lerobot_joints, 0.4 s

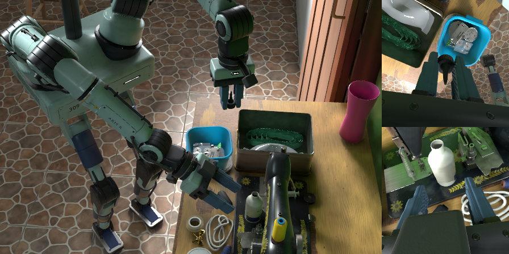R joints -2 52 9 81 -42 -9 3, 609 -3 62, 70 46 -54, 55 -84 0, 56. L joints -32 39 -30 60 -3 79 161, 472 110 214, 0 0 -100, -46 -89 0, 23. Torso joints 280. Camera 1147 -531 1041, -57 43 -70, 62 78 -2
{"right_j1.pos": -2.5, "right_j2.pos": 52.1, "right_j3.pos": 8.8, "right_j4.pos": 80.6, "right_j5.pos": -42.0, "right_j6.pos": -8.8, "right_j7.pos": 3.0, "right_grip.pos": 60, "left_j1.pos": -32.4, "left_j2.pos": 39.1, "left_j3.pos": -29.5, "left_j4.pos": 60.4, "left_j5.pos": -3.1, "left_j6.pos": 79.1, "left_j7.pos": 161.4, "left_grip.pos": 24, "t1.pos": 280.0}

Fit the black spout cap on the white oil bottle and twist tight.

{"right_j1.pos": -2.0, "right_j2.pos": 53.4, "right_j3.pos": 9.9, "right_j4.pos": 78.7, "right_j5.pos": -42.9, "right_j6.pos": -7.7, "right_j7.pos": 3.1, "right_grip.pos": 63, "left_j1.pos": -32.4, "left_j2.pos": 39.1, "left_j3.pos": -29.5, "left_j4.pos": 60.4, "left_j5.pos": -3.0, "left_j6.pos": 79.0, "left_j7.pos": 161.4, "left_grip.pos": 10, "t1.pos": 280.0}
